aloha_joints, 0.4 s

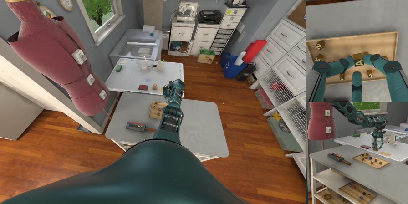R joints 10 48 42 36 -72 109, 656 -44 860, 2 -3 -100, -59 -81 1, 23, tips 0 -14 153, 19 11 156, -20 12 152. Torso joints 699. Base. Camera 102 9 1583, 57 8 -82, 14 -99 0
[0.173, 0.830, 0.732, 0.622, -1.254, 1.909, 0.15, 0.000, -0.014, 0.153, 0.019, 0.011, 0.156, -0.020, 0.012, 0.152, 0.699, 0.000, 0.000, 0.000]

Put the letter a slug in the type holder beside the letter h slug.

[0.111, 0.681, 1.041, 0.527, -1.396, 1.778, 0.06, 0.000, -0.012, 0.152, 0.014, 0.008, 0.154, -0.021, 0.012, 0.152, 0.699, 0.000, 0.000, 0.000]
